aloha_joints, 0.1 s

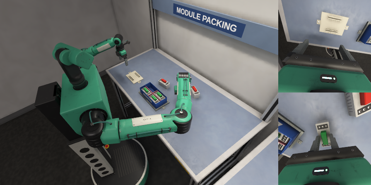R joints 85 13 -95 75 87 -82 -6, 656 -5 925, 0 0 -100, 93 -37 0, 34. L joints -33 74 49 127 88 -110 -139, 354 503 1052, 0 0 -100, 24 -97 0, 110. Torso joints 663. Base. Camera 241 -691 1844, 11 69 -71, 94 -30 -15
[-0.570, 1.297, 0.851, 2.223, 1.540, -1.919, -2.430, 1.00, 1.482, 0.228, -1.667, 1.300, 1.516, -1.433, -0.107, 0.31, 0.663, 0.000, 0.000, 0.000]

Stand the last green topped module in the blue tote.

[-0.570, 1.297, 0.851, 2.222, 1.540, -1.919, -2.430, 1.00, 1.481, 0.226, -1.667, 1.299, 1.515, -1.434, -0.107, 0.00, 0.663, 0.000, 0.000, 0.000]
